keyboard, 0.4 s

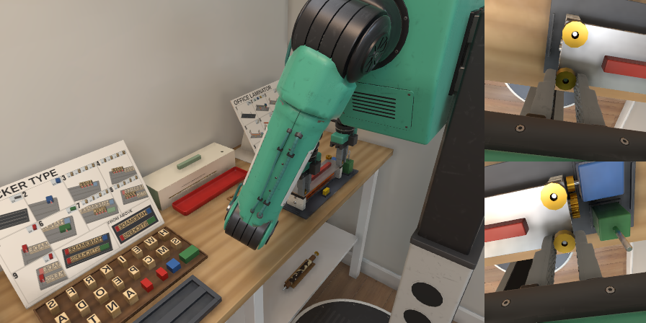R 340 606 1055, 0 100 0, 68 0 73, 22. L 171 603 870, 0 100 0, 68 0 73, 21. Base. Camera 694, -2 49 87, 100 5 0

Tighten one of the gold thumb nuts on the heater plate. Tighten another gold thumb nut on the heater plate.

R> a1 e48 x3 L> a1 s1 e48 x2
